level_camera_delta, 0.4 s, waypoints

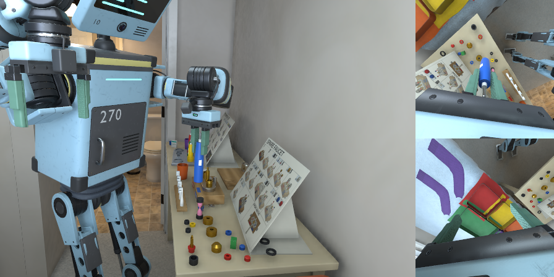R -269 86 511, 0 100 0, 46 0 89, 110. L -15 225 833, 0 100 0, -77 1 64, 24. Base. Camera 1317, 1 22 98, 100 -4 0

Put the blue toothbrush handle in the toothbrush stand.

R500500501 L522471590500521501476 B500500500
